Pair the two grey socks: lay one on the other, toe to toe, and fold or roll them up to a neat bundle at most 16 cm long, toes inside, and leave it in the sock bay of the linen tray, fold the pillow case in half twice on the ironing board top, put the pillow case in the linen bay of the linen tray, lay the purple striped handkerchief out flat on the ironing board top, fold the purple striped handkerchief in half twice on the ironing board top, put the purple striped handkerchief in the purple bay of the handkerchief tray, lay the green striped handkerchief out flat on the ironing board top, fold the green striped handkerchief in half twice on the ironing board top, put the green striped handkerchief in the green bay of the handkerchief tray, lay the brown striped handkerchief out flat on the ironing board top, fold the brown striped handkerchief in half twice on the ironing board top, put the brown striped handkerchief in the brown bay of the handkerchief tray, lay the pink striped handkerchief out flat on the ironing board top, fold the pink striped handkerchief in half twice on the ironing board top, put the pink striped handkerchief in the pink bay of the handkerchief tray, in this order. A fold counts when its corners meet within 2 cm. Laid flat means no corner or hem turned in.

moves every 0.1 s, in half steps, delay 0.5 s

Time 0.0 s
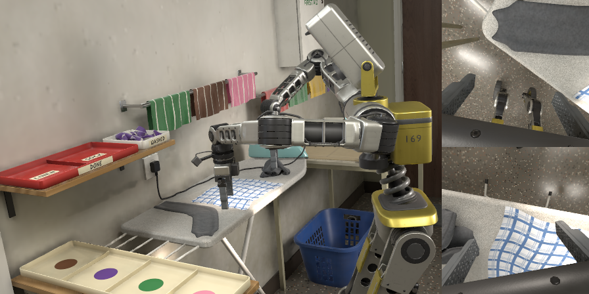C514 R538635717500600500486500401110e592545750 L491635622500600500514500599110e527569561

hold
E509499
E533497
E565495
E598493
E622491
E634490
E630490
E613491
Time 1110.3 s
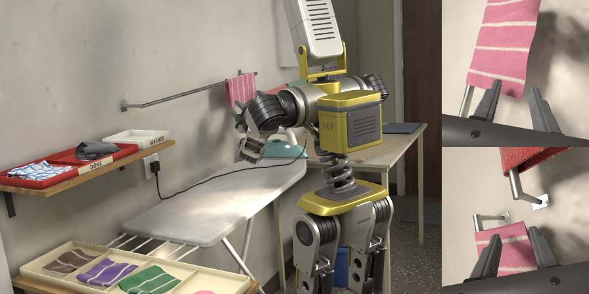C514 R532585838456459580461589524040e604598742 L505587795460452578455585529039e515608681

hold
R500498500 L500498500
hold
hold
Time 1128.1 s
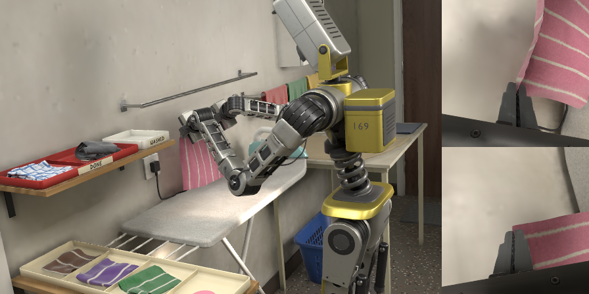C514 R482597757457542580540588475002e570594739 L454597712458542581539588475002e506619619

hold
hold
hold
hold
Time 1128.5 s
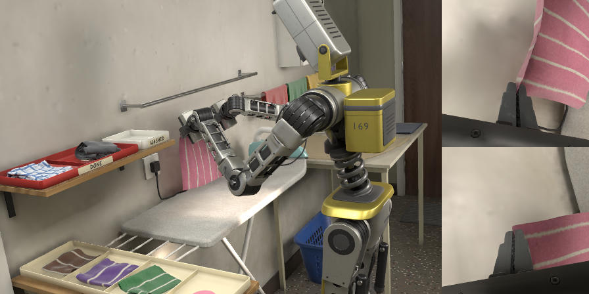C514 R482597757457542580540588475002e570594739 L454597712458542581539588475002e506619620

R508504495499500498500 L509502496499500498500
R520508490497500495500 L520506490497500495500
R528512484496500493500 L528510484496500493500
R532516479495500492500 L532514479495500492500
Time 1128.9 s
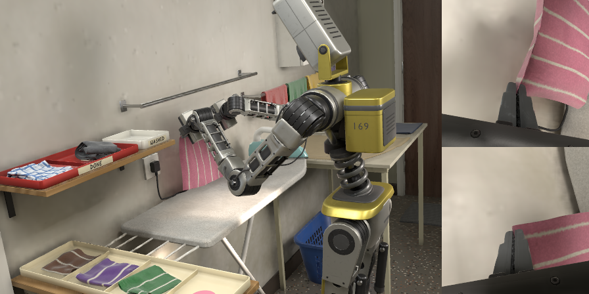C514 R482597757457542580540588475002e570594739 L454597712458542581539588475002e506619620

R534520478495500492500 L534518478495500492500e519518492
R535522480496502493500 L534520478496500493500
R536522482496502493500 L535520480497500495500
R536524482496500493500 L535520480497500495500
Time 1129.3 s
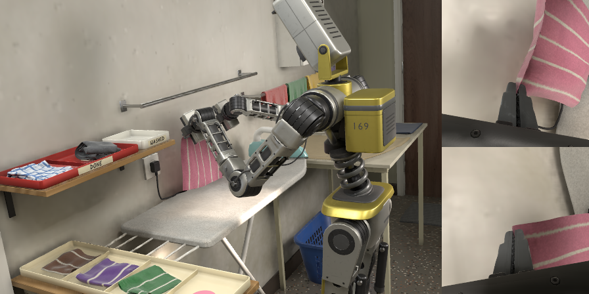C514 R486598755458545579542587473002e572595740 L457598710460544580542587473002e507620619

R535524480497500495500 L533522481496500493500
R533524481497500495500 L531524482496500493500
R530526480497500495500 L530526483497500495500
R530528480497500495500e517508504 L529528482498500497500
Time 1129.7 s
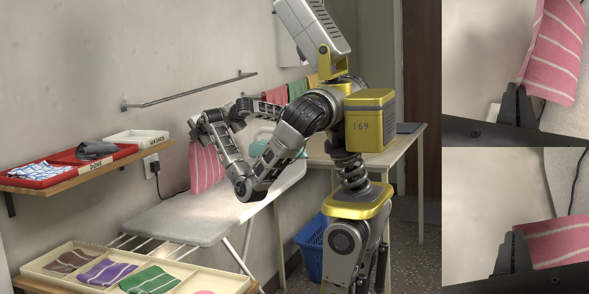C514 R494603750461550577547583470002e575598740 L465602705462549578546584470002e511625616

R529528482498500497500 L527528480498500497500
R526528481498500497500 L527530480497500495500
R524532482497500495500 L527532483e529518482
R525532484 L526534485498500497500
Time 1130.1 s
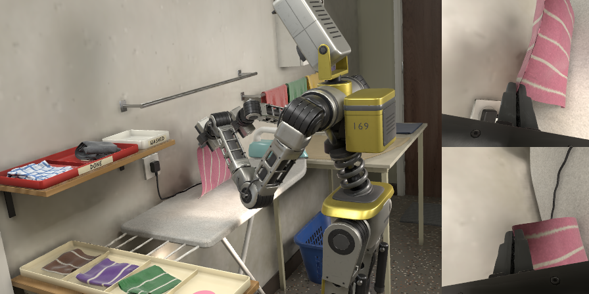C514 R501609746462553576550581468002e580602741 L472607701464552577550581468002e515629612

R528534484498502497500 L526532485498500497500
R529536486497502495500 L528532484498500497500
R526534485 L528534484498500497500
R525532484498500497500 L526534485498500497500
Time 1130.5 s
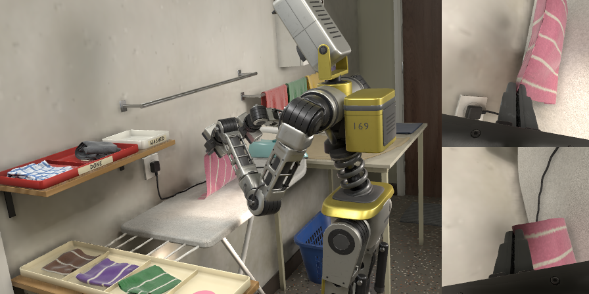C514 R507615741464556575552579467002e583604741 L478614697465555576552579467002e521633607

R524532482 L525534484498500497500
R526534481 L525534484
R527534483499500498500 L527532483499500498500
R528532484498500497500 L527532483e532510472
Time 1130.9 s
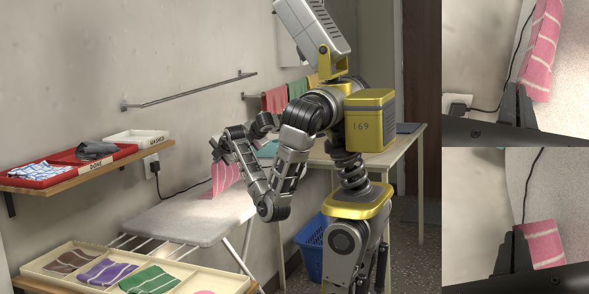C514 R513623738466558574554577465002e588608740 L484621693466557575554577466002e527637602

R528532484 L524532482499500498500
R526532485499500498500 L522532483498500497500
R525532486 L525532484
R525532484499500498500 L526534485
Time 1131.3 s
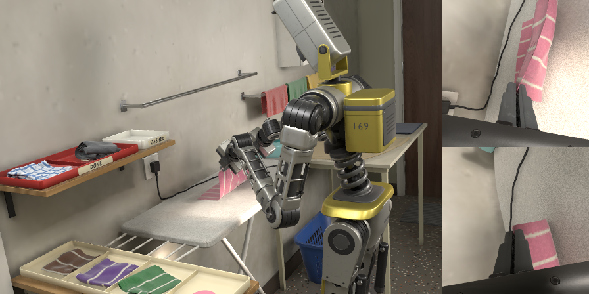C514 R519630734466559574555576465002e592611739 L490629690467558575555576465002e532639595

R525532484 L525534484499500498500
R524532485499500498500 L524534482
R524532485 L525534484e534500471
R525530484 L526532485
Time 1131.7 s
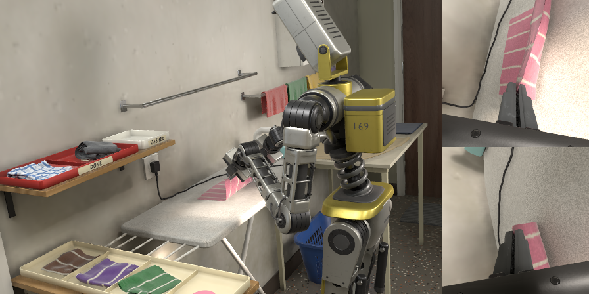C514 R525637731467560573555575464002e596614738 L496636686468559574556575465002e539641589

R524530482 L528530484
R525532479 L527530483
R526530481 L527528483
R527526483 L528524484e517494468
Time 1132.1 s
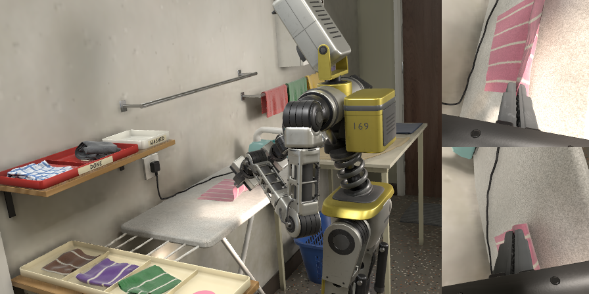C514 R530644727467560573556574464002e600617737 L501644682468560574557574464002e546641582

R522518486 L525518486e502494470
R516512487 L515512490
R508506495 L507506496
R503502498
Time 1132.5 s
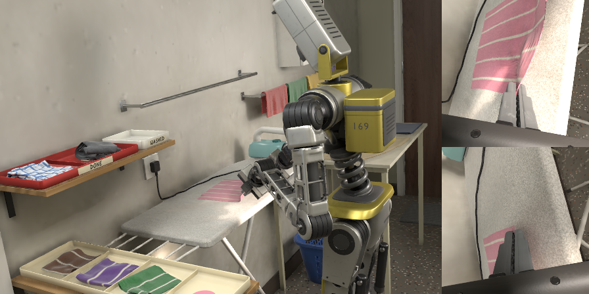C514 R536651723467560573556574464002e604619735 L507650679468560574557574464002e552640575

hold
L500500500
hold
L499500498
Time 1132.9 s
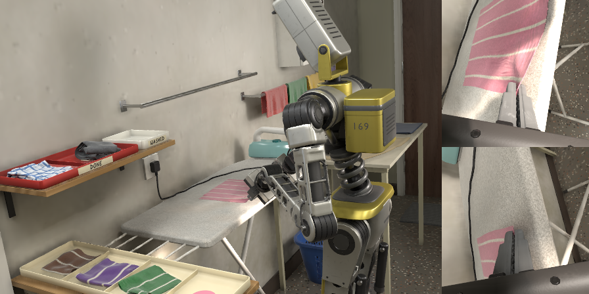C514 R540654720467560573556574464002e607621734 L511653676468560574557574464002e553639571

R502500503502500499500 L498502494
R505500504502500499515 L499504491500502500514
R507498503500500500510 L498500494500502500510
R506496501500500500496 L500498496
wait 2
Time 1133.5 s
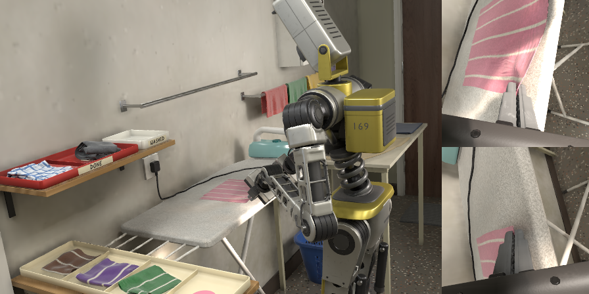C514 R540654721467560573556574464002e607621734 L511653676468560574557574464002e553639570

hold
hold
L500500500500500500504
hold
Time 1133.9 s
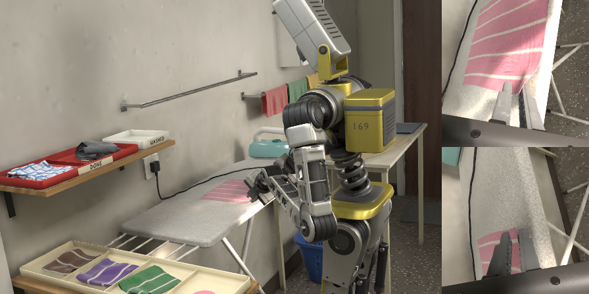C514 R541653721468560573556574464013e607620734 L511653675469560574556574464012e552639569

L500500500500500500497
hold
R505500504499500498505 L501498494
R513500508 L502498484
R523500514497500499500e521482517 L500498474497498499505
R529498519494498499500 L499496465493498497500
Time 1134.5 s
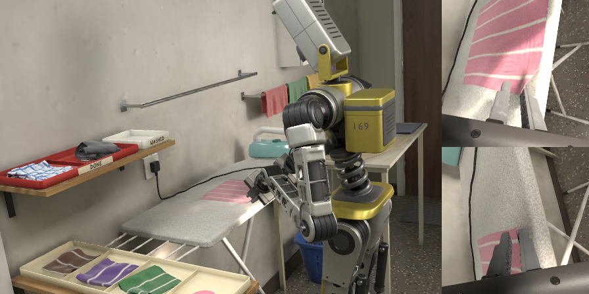C514 R541653721468560573556574464013e607620734 L511653675469560574556574464014e552639569

R529492522488496493504 L495492467488496493504
R524486518481496489500 L493488474482494490500
R514480517478496488503 L486480483478494488503
R501474516477496486500 L481472493477494486500
